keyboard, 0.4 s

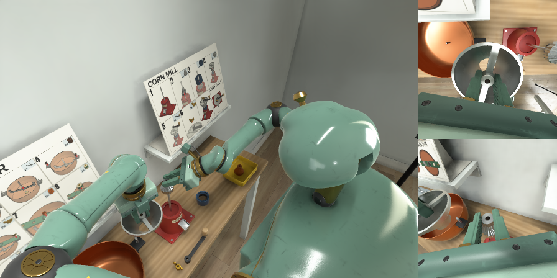R -143 678 553, -86 50 0, 1 0 100, 21. L -199 672 413, -1 100 0, 75 0 66, 22. Base. Camera 954, 0 66 75, 100 0 0

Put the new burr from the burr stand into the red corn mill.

R> f8 x21 L> x22
